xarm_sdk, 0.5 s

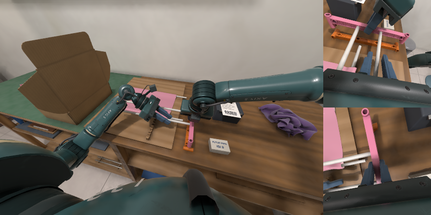R 468 -27 69, 42 0 -91, 0 -100 0, 15. L 430 77 70, -1 -85 -52, -100 1 0, 24. Base. Head 15 42. Camera 110 22 431, 72 19 -67, 26 -97 0
right.set_servo_cartesian([467.8, -27.1, 68.6, -180.0, -24.7, -0.1])
right.set_gripper_position(115)
left.set_servo_cartesian([430.5, 77.0, 69.7, -179.6, -58.4, -90.9])
left.set_gripper_position(184)
base.move(0.0, 0.0, 0.0)
head.move(15.0, 41.9)

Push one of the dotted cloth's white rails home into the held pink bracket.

right.set_servo_cartesian([461.1, -29.0, 68.7, -179.8, -24.7, -0.1])
right.set_gripper_position(0)
left.set_servo_cartesian([438.9, 103.5, 112.2, -179.1, -57.3, -91.2])
left.set_gripper_position(222)
